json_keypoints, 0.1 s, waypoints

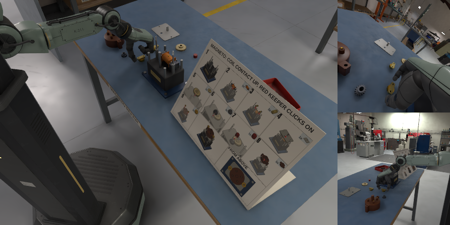R 415 -259 28, 0 0 -100, 71 -71 0, 31, tips 19 21 148, 20 91 150, 8 52 90, -13 48 80. Base. Camera -461 -545 738, 63 12 -77, 17 -99 -2
{"arm": {"points": [415.2, -259.4, 148.5, 396.8, -241.1, 28.6, 432.8, -277.2, 28.4], "thumb": [18.9, 21.5, 148.4], "index": [19.7, 91.0, 150.2], "middle": [8.3, 52.1, 89.7], "ring": [-13.5, 48.5, 80.0]}, "base": [0.0, 0.0, 0.000]}

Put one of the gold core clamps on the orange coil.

{"arm": {"points": [414.9, -258.8, 146.3, 396.5, -241.1, 26.3, 433.0, -276.5, 26.3], "thumb": [18.8, 21.2, 148.4], "middle": [8.3, 52.2, 89.4], "ring": [-13.5, 48.5, 79.6]}}
